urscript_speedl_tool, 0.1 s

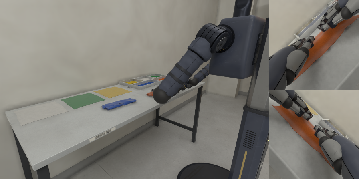R 316 429 1251, -37 91 16, -85 -41 35, 29, tips 55 104 74, 27 144 97, 5 152 103, -18 145 97, -40 123 85. L 214 428 1153, -18 91 37, 40 41 -82, 29, tips 55 -104 74, 26 -143 97, 4 -152 103, -18 -145 97, -40 -123 85. Base. Camera 1211, 0 29 96, 100 0 0

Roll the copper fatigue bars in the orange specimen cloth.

speedl(in_tool([0.014, -0.041, -0.018, 0.00, 0.00, 0.00]), a=5) # right
rq_move(176) # right
set_thumb([0.000, 0.000, 0.000]) # right
set_index([0.000, 0.000, 0.000]) # right
set_middle([0.000, 0.010, -0.007]) # right
set_ring([0.000, 0.000, 0.000]) # right
set_little([0.000, 0.000, 0.000]) # right
speedl(in_tool([0.018, 0.049, -0.024, 0.00, 0.00, 0.00]), a=5) # left
rq_move(176) # left
set_thumb([0.000, 0.000, 0.000]) # left
set_index([0.000, 0.000, 0.000]) # left
set_middle([0.000, 0.000, 0.000]) # left
set_ring([0.000, 0.000, 0.000]) # left
set_little([0.000, 0.000, 0.000]) # left
set_base([0.000, 0.000, 0.00])
